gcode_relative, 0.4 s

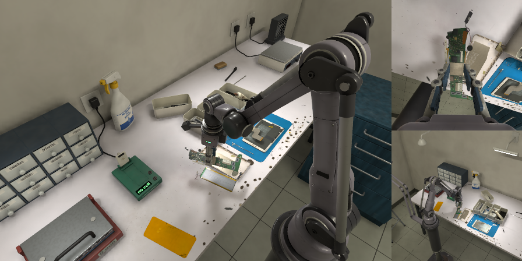R 369 -76 99, 0 0 -100, 40 -92 1, 32. Camera 51 342 757, 48 -52 -71, -74 -68 -1

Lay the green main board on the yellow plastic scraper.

G91 G1 X-12.7 Y64.1 Z7.6 A-0.1 B0.0 C-2.3 S27.7
